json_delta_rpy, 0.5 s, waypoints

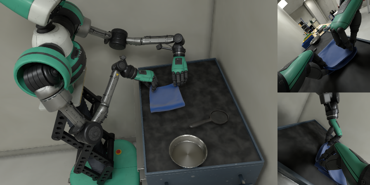R 398 22 45, 21 0 -98, 98 7 21, 0, tips 15 38 126, 21 53 126, 4 51 126, -13 47 122, -28 49 109. L 523 21 45, -4 -21 -98, 16 96 -22, 0, tips 15 -35 125, 20 -52 126, 3 -48 126, -12 -47 122, -27 -49 109. Camera 398 -898 889, -6 72 -69, 99 -4 -13

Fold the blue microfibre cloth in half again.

{"right": {"position": {"x": 4.1, "y": -20.2, "z": 35.0}, "thumb": {"thumb_x": 2.1, "thumb_y": 19.3, "thumb_z": -7.0}, "index": {"index_x": -1.1, "index_y": -13.0, "index_z": -5.0}, "middle": {"middle_x": 0.5, "middle_y": -5.6, "middle_z": -2.4}, "ring": {"ring_x": 0.0, "ring_y": 0.5, "ring_z": 0.0}, "little": {"little_x": 0.1, "little_y": 0.3, "little_z": -0.1}}, "left": {"position": {"x": -0.9, "y": -20.0, "z": 30.0}, "thumb": {"thumb_x": 1.5, "thumb_y": -19.1, "thumb_z": -6.3}, "index": {"index_x": -0.7, "index_y": 10.3, "index_z": -3.9}, "middle": {"middle_x": 1.1, "middle_y": 4.9, "middle_z": -2.1}, "ring": {"ring_x": 0.0, "ring_y": -0.7, "ring_z": 0.0}, "little": {"little_x": 0.0, "little_y": 0.1, "little_z": 0.0}}}
